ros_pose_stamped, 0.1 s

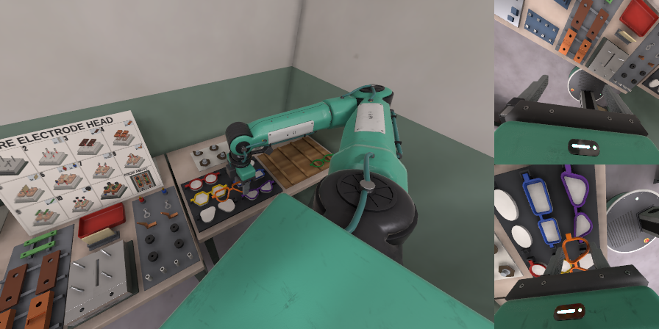R 382 -354 68, 0 -1 -100, -94 35 0, 51. L 478 248 291, 0 0 -100, 0 -100 0, 110. Base. Head -49 45. Camera 107 -62 582, 46 -53 -71, -76 -65 0
right_pose: {position: {x: 0.3816, y: -0.3541, z: 0.0683}, orientation: {x: 0.569, y: -0.822, z: 0.002, w: 0.002}}
right_gripper: {position: 0.0510}
left_pose: {position: {x: 0.4780, y: 0.2483, z: 0.2908}, orientation: {x: -1.000, y: 0.000, z: 0.001, w: 0.001}}
left_gripper: {position: 0.1100}
base: {forward: 0.0000, left: 0.0000, turn_left: 0.000}
head: {pan: -0.862, tilt: 0.793}

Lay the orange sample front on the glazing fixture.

right_pose: {position: {x: 0.3857, y: -0.3057, z: 0.0634}, orientation: {x: 0.569, y: -0.822, z: 0.001, w: 0.001}}
right_gripper: {position: 0.0411}
left_pose: {position: {x: 0.4783, y: 0.2487, z: 0.2908}, orientation: {x: -1.000, y: 0.000, z: 0.001, w: 0.000}}
base: {forward: 0.0001, left: -0.0001, turn_left: 0.000}
